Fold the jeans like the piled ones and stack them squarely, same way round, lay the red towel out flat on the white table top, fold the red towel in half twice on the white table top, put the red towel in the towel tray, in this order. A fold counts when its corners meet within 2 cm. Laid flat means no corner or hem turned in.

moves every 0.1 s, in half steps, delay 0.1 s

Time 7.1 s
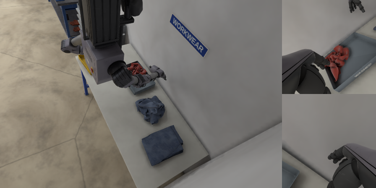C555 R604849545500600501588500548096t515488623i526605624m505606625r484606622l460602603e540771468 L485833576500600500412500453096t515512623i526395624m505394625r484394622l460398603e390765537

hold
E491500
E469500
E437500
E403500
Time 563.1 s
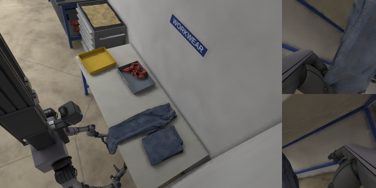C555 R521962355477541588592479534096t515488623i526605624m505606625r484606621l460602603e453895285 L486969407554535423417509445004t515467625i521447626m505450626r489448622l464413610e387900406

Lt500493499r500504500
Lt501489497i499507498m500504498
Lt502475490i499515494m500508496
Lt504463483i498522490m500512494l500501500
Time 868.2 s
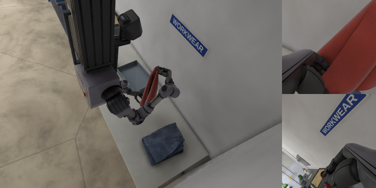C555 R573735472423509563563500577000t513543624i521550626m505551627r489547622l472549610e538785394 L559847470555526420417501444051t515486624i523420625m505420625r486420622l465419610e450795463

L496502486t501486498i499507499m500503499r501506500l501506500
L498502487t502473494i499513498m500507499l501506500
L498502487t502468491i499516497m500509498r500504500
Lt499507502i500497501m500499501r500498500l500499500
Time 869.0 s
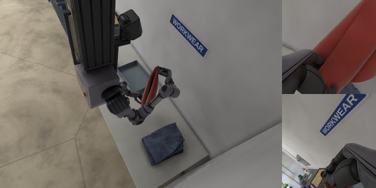C555 R573735472423509563563500577000t513543624i521550626m505551627r489547622l472549610e538785394 L558847467555526420417501444019t516466622i522434624m505430624r487429622l467428610e449795460

Lt499503502i500500501m500502501r500503500l500501500
Lt500497500m500505500l501505500
Lt500496500i500505500m500505500r500505500
Lt500497500i500505500m500505500r500505500l501505500
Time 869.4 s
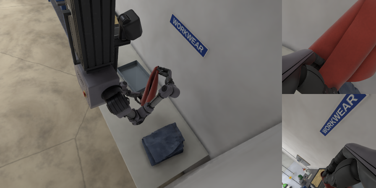C555 R573735472423509563563500577000t513543624i521550626m505551627r489547622l472549610e538785394 L558847467555526420417501444023t515470624i522433625m505431625r487432622l467430609e449795460

Li500505500m500505500r500505500l501505500
Lt500497500i500505500m500505500r500505500l501505500
L501500498t500497500i499505500m500505500r500505500l501505500
Lt500497500i499505500m500505500r500505500l501505500
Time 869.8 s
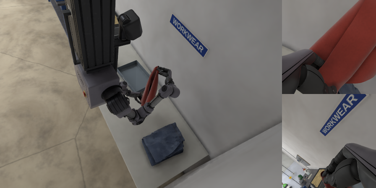C555 R573735472423509563563500577000t513543624i521550626m505551627r489547622l472549610e538785394 L558847467555526420417501444014t515467624i522439625m505438625r488438622l468436609e449795460

Lt500497500i499506500m500506500r500505500l501505500
Lt500496500i499506500m500506500r500505500l501505500
Lt500496500i499506499m500506499r500505500l501505500
Lt500496500i499506499m500506500r500505500l501505500
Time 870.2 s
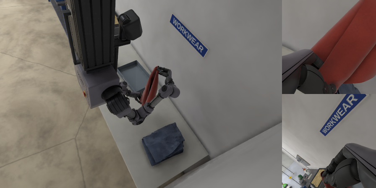C555 R573735472423509563563500577000t513543624i521550626m505551627r489547622l472549610e538785394 L558847466555526420417501444003t515463624i521446626m505444626r488444622l470443609e449795460

Lt500496500i500506499m500505500r500505500l501506500
Lt500495500m500505500r500505500l501506500
Lt500493499r500505500
Lt502484495i499509497m500505498
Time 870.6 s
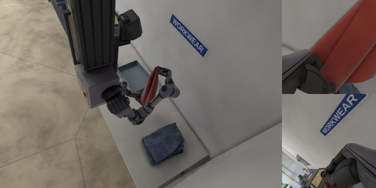C555 R573735472423509563563500577000t513543624i521550626m505551627r489547622l472549610e538785394 L558847466555526420417501444000t515463625i521449626m505450626r489450622l471449610e449795460

Lt504471487i499516493m500509495
Lt506460479i498523489m500512493
hold
R502508488500504500500 L493484508503502502500
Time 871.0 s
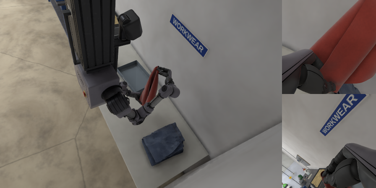C555 R573735472423509563563500577000t513543624i521550626m505551627r489547622l472549610e538785394 L558847466555526420417501444000t515461625i521450626m505450626r489453622l472452610e449795460

R500500500500500500500 L500496500500500500500
Lt506463480
hold
hold
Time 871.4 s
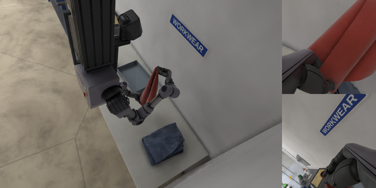C555 R573735472423509563563500577000t513543624i521550626m505551627r489547622l472549610e538785394 L558847466555526420417501444000t514460625i521450626m505450626r489453622l472452610e449795460

hold
hold
hold
hold
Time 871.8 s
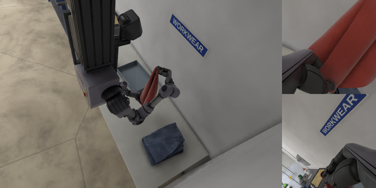C555 R573735472423509563563500577000t513543624i521550626m505551627r489547622l472549610e538785394 L558847466555526420417501444000t514460625i521450626m505450626r489453622l472452610e449795460

hold
hold
hold
hold
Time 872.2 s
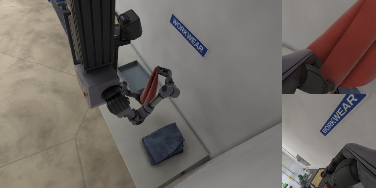C555 R573735472423509563563500577000t513543624i521550626m505551627r489547622l472549610e538785394 L558847466555526420417501444000t514460625i521450626m505450626r489453622l472452610e449795460

hold
hold
hold
hold
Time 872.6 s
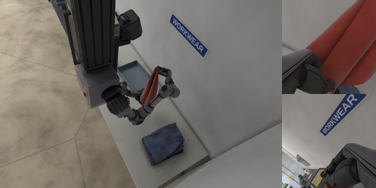C555 R573735472423509563563500577000t513543624i521550626m505551627r489547622l472549610e538785394 L558847466555526420417501444000t514460625i521450626m505450626r489453622l472452610e449795460

hold
hold
hold
hold
